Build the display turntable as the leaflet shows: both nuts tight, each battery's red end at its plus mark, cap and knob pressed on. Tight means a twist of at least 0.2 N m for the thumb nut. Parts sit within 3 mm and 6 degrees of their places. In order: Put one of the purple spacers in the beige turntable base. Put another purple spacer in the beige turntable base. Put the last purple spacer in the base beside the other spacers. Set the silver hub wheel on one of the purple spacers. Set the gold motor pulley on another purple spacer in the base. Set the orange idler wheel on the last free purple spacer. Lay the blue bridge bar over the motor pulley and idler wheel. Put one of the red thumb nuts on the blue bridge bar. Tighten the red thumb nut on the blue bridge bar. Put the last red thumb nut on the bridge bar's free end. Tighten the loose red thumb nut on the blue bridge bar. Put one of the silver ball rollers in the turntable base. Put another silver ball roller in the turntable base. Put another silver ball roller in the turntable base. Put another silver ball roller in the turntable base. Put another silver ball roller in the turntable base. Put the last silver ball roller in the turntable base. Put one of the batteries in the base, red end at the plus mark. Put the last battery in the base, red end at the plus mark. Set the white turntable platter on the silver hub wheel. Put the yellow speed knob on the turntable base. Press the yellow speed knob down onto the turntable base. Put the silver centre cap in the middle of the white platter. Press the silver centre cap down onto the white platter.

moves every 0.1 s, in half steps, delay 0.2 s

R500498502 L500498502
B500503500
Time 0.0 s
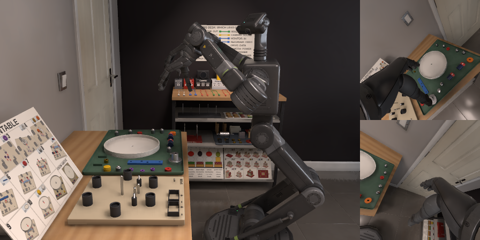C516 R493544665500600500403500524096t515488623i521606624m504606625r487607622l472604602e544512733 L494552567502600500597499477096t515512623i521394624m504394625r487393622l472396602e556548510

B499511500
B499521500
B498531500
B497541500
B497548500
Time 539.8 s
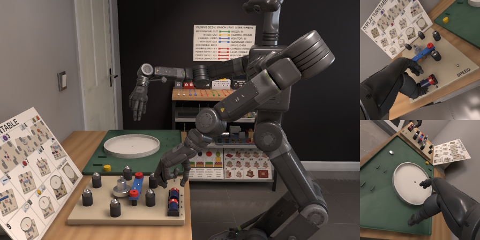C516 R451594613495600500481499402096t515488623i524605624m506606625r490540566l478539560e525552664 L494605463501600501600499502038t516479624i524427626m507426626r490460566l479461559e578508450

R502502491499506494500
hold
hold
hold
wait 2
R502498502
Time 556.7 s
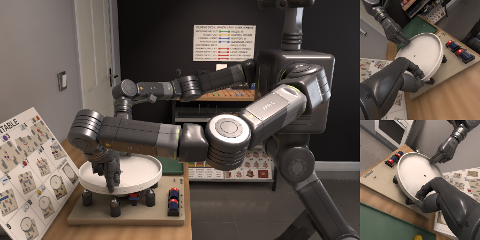C516 R453596499503600499499500400000t515539624i523552625m507552624r490543556l478542551e507553573 L452596438504600498500498400000t514460624i523447625m506448624r490457556l478458551e523552410

hold
L503496504
R502498502 L505498503
R502500502
R502502502 L502500502
R502502502 L502502502i499507497m499510495
R502502502 L503502504
R502502502 L503502504
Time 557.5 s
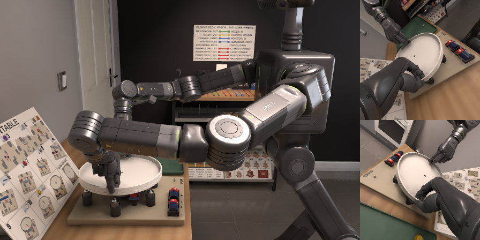C516 R453597499503600499499499400000t515539624i523552625m507552624r490543556l478542551e507554573 L452597438504600498500498400000t514460624i523447625m506448624r490457556l478458551e523552410

R504500501 L500500502
R504502501 L500502502
R502502502 L502502502500500498500
R502502502i499494498 L503502504
R502500502 L503500504500500500500
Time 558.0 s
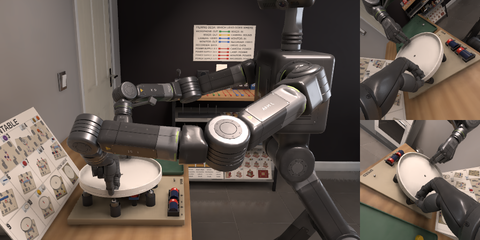C516 R453598499503600499499499400000t515541623i523551625m506551624r490543556l478542551e507555573 L452598438504600498500498400000t514459623i524448625m507448624r490457556l479458551e523553411

R505500503i499492496m499492496 L503500504t503481492i498507497m499508496
R505500503
hold
Lm499509495
hold
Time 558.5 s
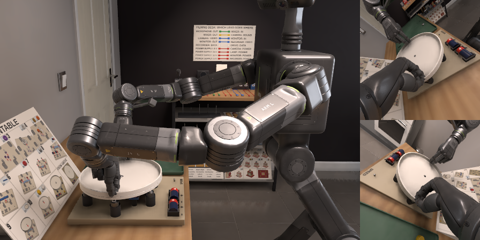C516 R453599499503600499499499400000t516542623i524548624m506550624r490543556l479542551e508555573 L452599438504600499500499400000t514456623i523449624m507448624r490457556l479458551e523553411

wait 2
R502496502 L505498503
R502498502 L505500503
R504500501 L503500504
R504502501 L503500504
R504502501 L503502504500500502500
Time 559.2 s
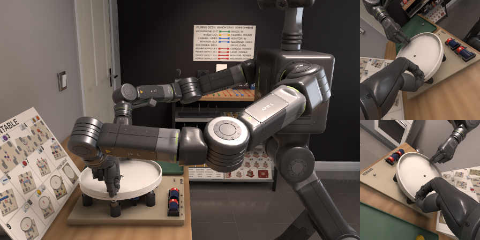C516 R453599499503600499499499400000t516542623i524548624m506550624r490543556l479542551e508555573 L452600438504600499500499400000t515457623i523450624m507448624r490457556l479458551e523553411

R504502501 L501502504
R504502501 L500500502
R502500502 L501500504
R502500502 L503502504i498506498m498510495
hold
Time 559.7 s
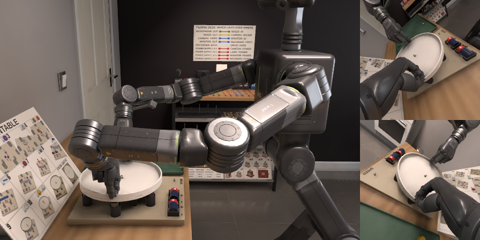C516 R453601499503600499499499400000t516542623i524548624m506550624r490543556l479542551e508556573 L452601438504600499500499400000t515457623i523450624m507448624r490457556l479458551e523554411

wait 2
R502498502t501510497i498497499m499496498 L500498502t501490497i500503499m499505498
R502496502t500499500i500499500m500499500 L500496502t501500500i501500500m501500500
R500494502i500501500m500501500 Lt500501500i500499500m500499500
Rt500499500i501501500m500502500 L502496502t500501500i500498500m500498500
R503496504500500502500t500499500i500502500m500503500 Lt500501500i500498500m500497500
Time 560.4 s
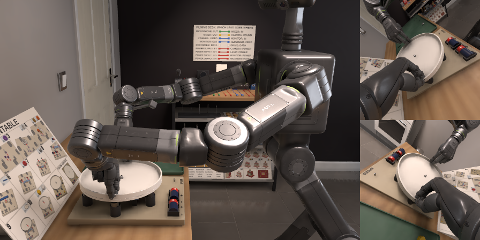C516 R453601499503600499499499400000t516540623i524549624m506550624r490543556l479542551e508556572 L452601438504600499500499400000t515459624i523449625m507449624r490457556l479458551e523554411

Rt500498500i500503500m500504500 Lt500502500i500497500m500496500
Rt500490500i500511500m500511501r500498504l500499503 Lt500510500i500491500m500490500r500502504l500501503
R502498502t500484501i501517501m500516501r500499505l500498505 Lt500515501i500485501m500485501r500503506l500502504
Rt500485501i500517501m500516501r500499505l500498506 Lt500516501i500484501m499485501r500503507l500501505
Ri500511501r500499505 Lt500510500r500501506l500501505
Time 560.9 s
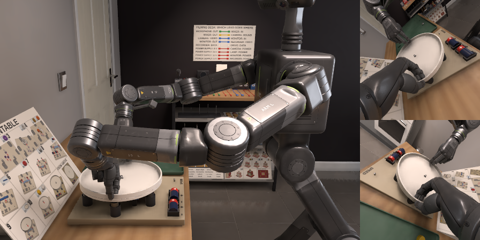C516 R453600499502600500499500400016t516530624i524561624m506562625r490542559l479541554e508556573 L452601438504600499500499400015t515468624i523439625m507437625r490459559l479459553e523554411

Ri499505500r500499505l500499503 Lt500505500i501495500l500501504
Rr500499504 Ll500501503
Lt500501500r500500501
R502496502i500501500l500500501 L503494504t500502500i500498500m500498500r500500501
R502490502 L503490504t500503500i500496500m500497500
R504482501 L503480504498500502500m500497500
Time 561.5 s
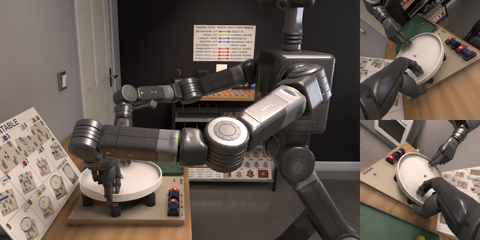C516 R453600499502600500499500400036t515521624i524572625m506572625r490540566l479539559e508556573 L452601438504600499500499400035t515478625i524428625m506428625r490460565l479461559e523554411

R505472503500502502500 L502468502
R503464507 L503460506501498504500
R507460517501502504500 L501460514501494504500
R514460532 L498466525498488502500
R523460559498502502500 L494474542498480500500
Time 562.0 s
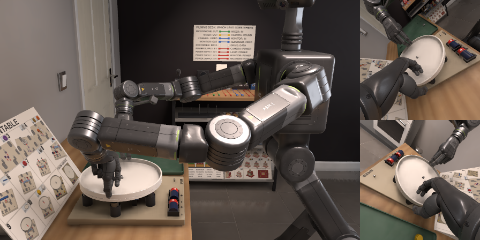C516 R453595500501600500498500400036t515521624i524572625m506572625r490540566l479539560e507553576 L452594438502600499501499400041t515481625i524424625m506425625r490460566l479461559e524552409

R531462582 L491484559500474500500e502502500
R540462596500504498500 L488490569500468502500
R543464600500504498500 L487494570500466502500
R543464600 L486496568502466500500
R543466600500502500500 L484498568502464500500
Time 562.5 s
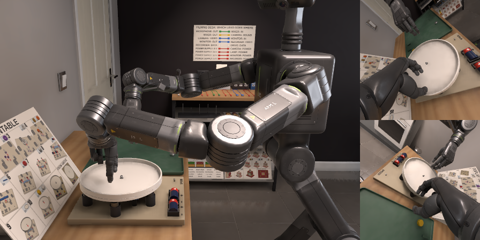C516 R460585518499600500495500400036t515521624i524572625m506572625r490540566l479539560e512553598 L449590451501600498523498403042t515481625i524424625m506425625r490460566l479461559e524552409

R542466596500504498500 L483496570500464500500
R543464600502506498500 L481498575500464502500
R539468603500506498500 L482498577500466502500
R536474605500506498500 L483500574500466500500e479498528
R532480608500506500500 L483502574500466500500
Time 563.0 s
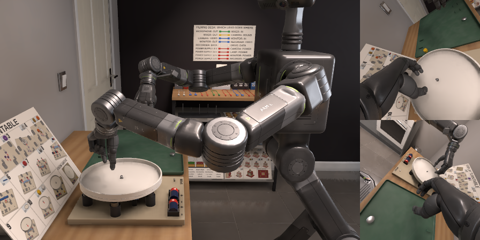C516 R471576543499600500492500400036t515521624i524572625m506572625r490540566l479539560e524551621 L444590469502600499552498415042t515481625i524424625m506424625r490460566l479461559e521555414

R532482608502506500500 L481502575500464502500
R534480604502508498500 L483502574500464502500
R532480598500508498500 L483502574500464502500
R533480602500508500500 L482506577500464500500
R532480604500508500500 L480504577500466500500
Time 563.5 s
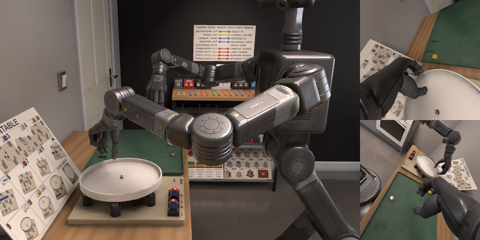C516 R480571571500600500485499401036t515521624i524572625m506572625r490540566l479539560e541547638 L439591489502600500576498435042t515481625i524424625m506425625r490460566l479461559e515555425

R532480606500508500500 L480504577500466500500
R531480602502508498500 L481502575500464502500
R531478602502508498500 L485504572500464502500
R531474600500508500500 L484508566500466502500
R533476602500508500500 L486518556500470500500e487492574
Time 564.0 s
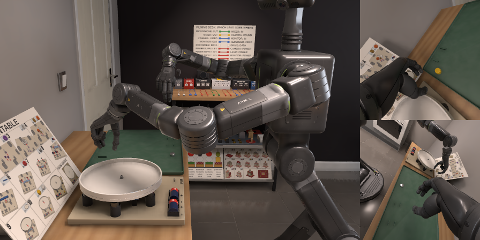C516 R487567598500600500478499402036t515521624i524572625m506572625r490540566l479539560e559540648 L434592509502600500593498462042t515481625i524424625m506424625r490460566l479461559e508555444

R535480601502506500500 L487532541500476500500
R535480601502506500500 L490544522500482502500
R533480600502508500500 L493554507500488500500
R530480594500508498500 L496552499500492500500
R524482583500506500500 L497546496
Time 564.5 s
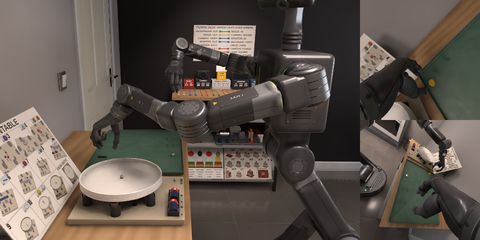C516 R496562625499600499472499404036t515521624i524572625m506572625r490540566l479539560e573533652 L430601521502600501599498484042t515481625i524424625m506424625r490460566l479461559e507556458

R518486564502504500500 L499536496500498502500
R514492542502504500500 L502526498
R508496519 L502516498
L502508498
hold
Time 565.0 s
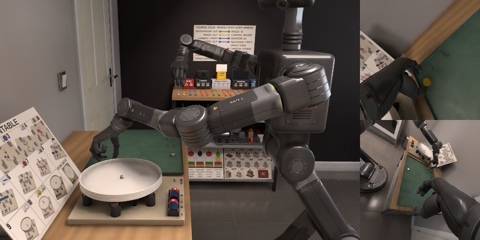C516 R500559643499600499467499406036t515521624i524572625m506572625r490540566l479539560e576531652 L429611521502600501599498487042t515481625i524424625m506424625r490460566l479461559e509560460

hold
hold
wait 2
R503496495 L501498496
R503496493 L501498494
hold
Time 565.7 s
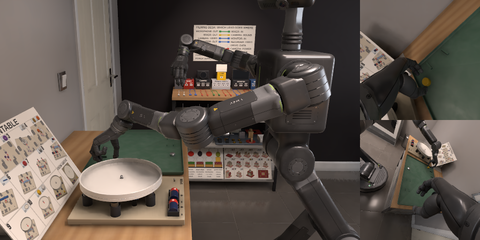C516 R500559643500600500467499406036t515521624i524572625m506572625r490540566l479539560e576531652 L429612521502600501599498486042t515481625i524424625m506424625r490460566l479461559e509560460

hold
hold
L502500498
L502504498
L502510500
R501498496 L500514500
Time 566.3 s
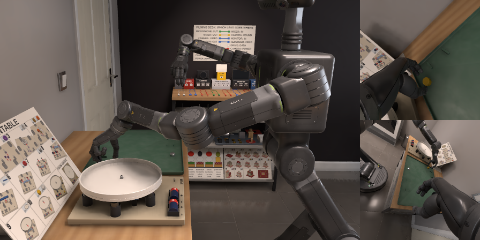C516 R500559643500600500467499406036t515521624i524572625m506572625r490540566l479539560e576531652 L429613520502600501599498487042t515481625i524424625m506424625r490460566l479461559e509561460

L500516500
L502516498
L504516497
L504514497
R504496497 L502512498
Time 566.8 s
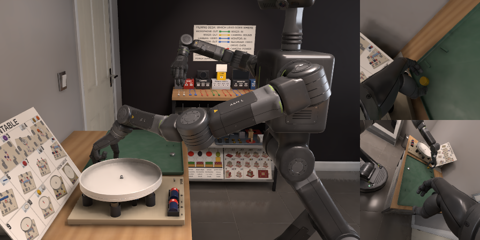C516 R500559643500600500467500406036t515521624i524572625m506572625r490540566l479539560e576531652 L429617521502600501599498486042t515481625i524424625m506424625r490460566l479461559e510562461

L502506498
hold
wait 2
L504498499t500494500i500505500m500505500
L504500499
Lt500494500i500505500m500505500
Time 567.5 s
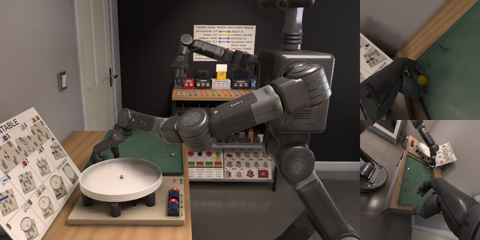C516 R500559643500600500467500406036t515521624i524572625m506572625r490540566l479539560e576531652 L429619521502600501599498487041t515481625i524424625m506425625r490460566l479461559e510563462

L502498500t500495500i500505500m500505500
Lt500495500i500505500m500505500
Lt500495500i500505500m500505500
Lt500498500i500505500m500506500
Lt500500499i500505500m500500499
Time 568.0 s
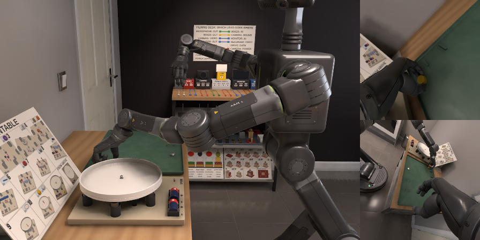C516 R500559643500600500467500406036t515521624i524572625m506572625r490540566l479539560e576531652 L429620521502600501599498487024t515472625i524433625m506433626r490460566l479461559e510563462

Lt501493498i499502499m500503498
Lt502485496i499503498m500505497r500500497l500499498
Lt502483496i499504498m500506498l501500497
Lt501488497r500500497l501499497
Lr500500497l501499498
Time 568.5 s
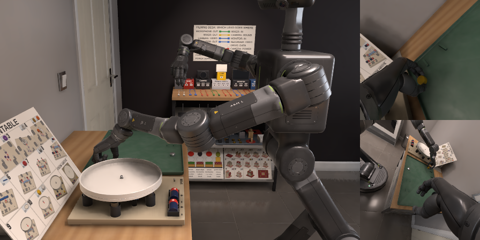C516 R500559643500600500467500406036t515521624i524572625m506572625r490540566l479539560e576531652 L429619521502600501599498487021t515471624i524435625m506434625r490460564l479460558e510563462

L502494498l500500498
L502488498i499506499r500500497l500500498
L502480500t501488497l500500498
L502470500m500507498r500499497l500500498
L506464501500502500500l500499498
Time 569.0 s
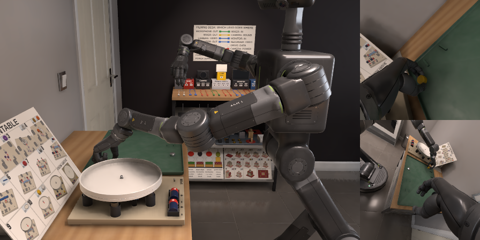C516 R500559643500600500467499406036t515521624i524572625m506572625r490540566l479539560e576531652 L429618521502600501599499486021t515470624i524435625m506434625r490460560l479460554e510563461

L516464501500508500500t501487496i499506498r500499498e495486483
L533468502500516500500r500499498l500499499
L551474501500524500500t501486496l500499499
L565482502500530498500i499507498m499508497r500499499
L572484503500534500500t501485496r499498499
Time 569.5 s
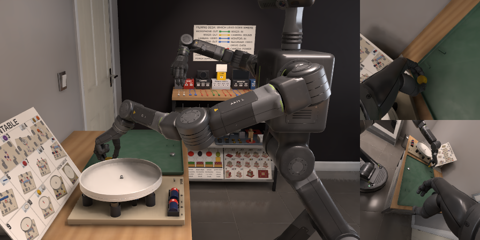C516 R500559643500600500467499406036t515521624i524572625m506572625r490540566l479539560e577531652 L434610522501600501598499479021t515470624i524435625m507434625r490458557l479459552e509561454

L576486506500536500500e509506448
L576488506500536498500
L574486506500536498500
L574486505500536498500
L571486499502536500500
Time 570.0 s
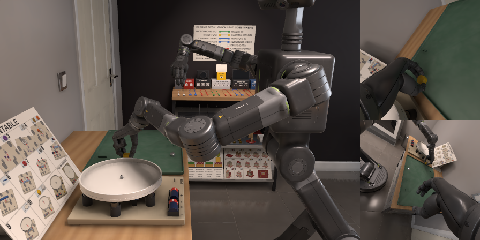C516 R501559643500600500467499406036t515521624i524572625m506572625r490540566l479539560e576531652 L452607523501600499587498450020t515470624i524435625m506434625r489457556l478458551e512563441

L565488490502536500500
L559494479500536498500
L553498470500536498500
L548500463502536498500
L545498457502536500500e521486447
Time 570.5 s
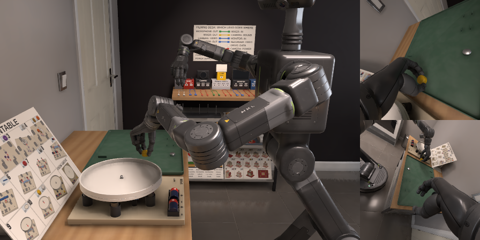C516 R501559642500600500467499406036t515521624i524572625m506572625r490540566l479539560e576531652 L469605521501600499566498425020t515470624i524435625m506434625r489457556l478458551e516563430

L545498455500536500500
L545498455500536500500
L547502457500536498500
L545500457500536498500
L543498455500534498500
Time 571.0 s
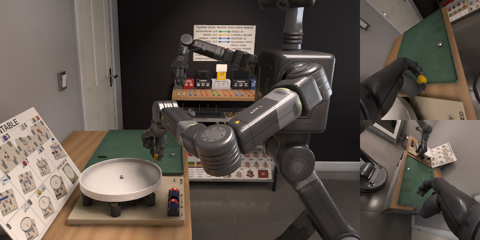C516 R501559642500600500467499406036t515521624i524572625m506572625r490540566l479539560e576531652 L480605510501600499539499408020t515470624i524435625m506434625r489457556l478458551e522561416

L542498453500532500500
L538502452500530500500
L530508454500526498500
L522512455500520498500
L515514461500514500500
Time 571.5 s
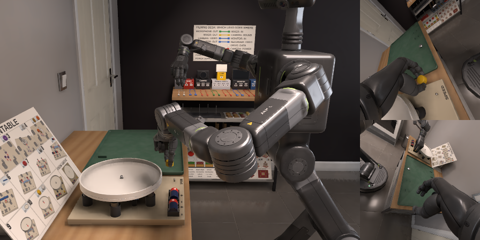C516 R501559642500600500467499406036t515521624i524572625m506572625r490540566l479539560e576531652 L490605499500600498511498401020t515470624i524435625m506434625r489457556l478458551e529559407

L509516470500510500500
L505518481
L502514489500502498500
L501510496
hold
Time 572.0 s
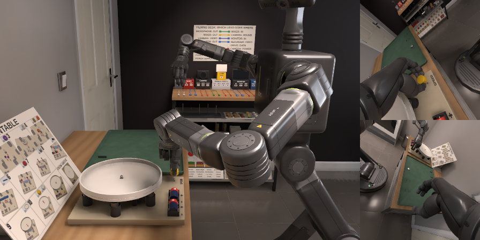C516 R501559642499600500467499406036t515521624i524572625m506572625r490540566l479539560e576531652 L493610491501600498501498400020t515470624i524435625m506434625r489457556l478458551e533560403

L502502498
hold
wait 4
L500500500
L498500500
hold
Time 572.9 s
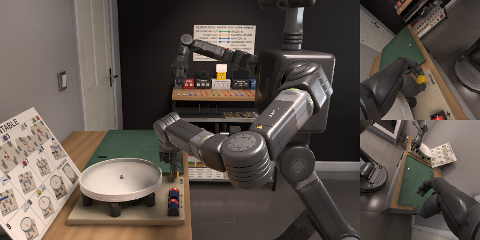C516 R501559643499600500467499406036t515521624i524572625m506572625r490540566l479539560e576531652 L493611491501600498501498400020t515470624i524435625m506434625r489457556l478458551e533560403

hold
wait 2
L499498496
L499500496
L497500494
L499502496
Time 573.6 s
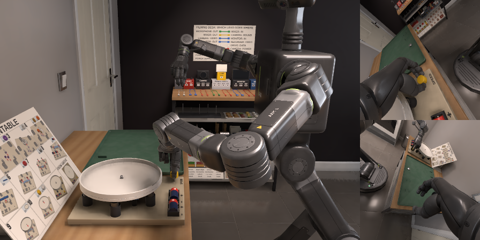C516 R501559643499600500467499406036t515521624i524572625m506572625r490540566l479539560e576531652 L493611491501600498501498400020t515470624i524435625m506434625r489457556l478458551e533560404

L499502496
L500502498
L500502498i498508498
hold
hold
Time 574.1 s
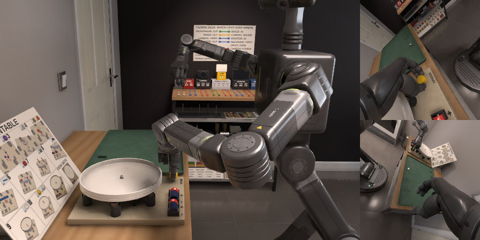C516 R501559643499600500467499406036t515521624i524572625m506572625r490540566l479539560e576531652 L492612491501600498501498400020t515470624i524435625m506434625r489457556l478458551e533560404

L502498498
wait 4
L502500498
L501502496
L503504495
hold
L502502500t502487496m500508497
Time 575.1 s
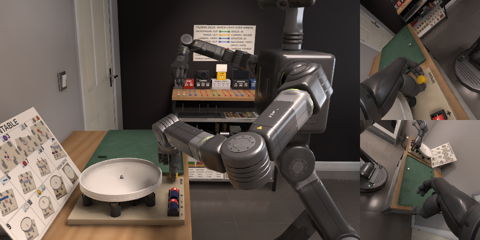C516 R501559643499600500467499406036t515521624i524572625m506572625r490540566l479539560e576531652 L493612491501600498501498400018t515469624i523436625m506435625r489457556l478458551e533560403

L502504500
L502506500t501488496
L500506498
L500504498t501490497i500504499m500507498
L500504498t500493498i500503499m500506498
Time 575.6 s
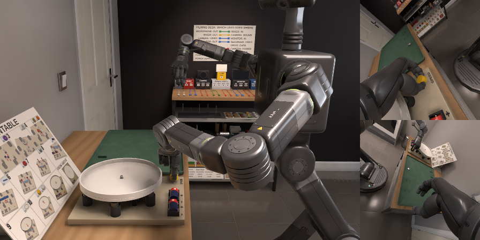C516 R501559643499600500467499406036t515521624i524572625m506572625r490540566l479539560e576531652 L493614491501600498501498400014t515466623i523438625m506436625r489456556l479458551e534561404

hold
hold
Lt500491497i499504499m500507497
Lt500489497i499505499
Lt501488496i499506499m500508497
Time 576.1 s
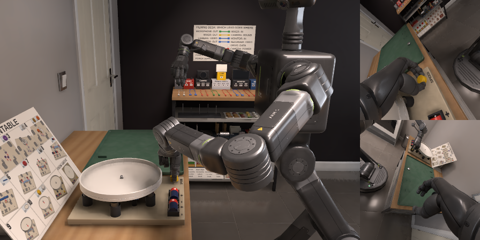C516 R501559643499600500467499406036t515521624i524572625m506572625r490540566l479539560e576531652 L493614491501600498501498400014t515466624i524438625m506436625r489456556l479458551e534561404

hold
hold
Lt500494498i500503499m500504498
Lt500501500i500500499m499500500
Lt500501500i500499500m500499500
